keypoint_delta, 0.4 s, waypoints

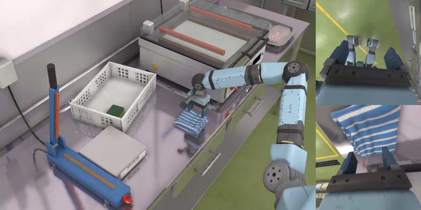R 197 1160 1272, 1 100 -1, -79 1 61, 66. L -30 1041 435, 0 100 0, -15 0 99, 94. Camera 2071, 1 66 75, 100 -1 0

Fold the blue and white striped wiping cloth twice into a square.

R505503496483500488518500510 L500500500
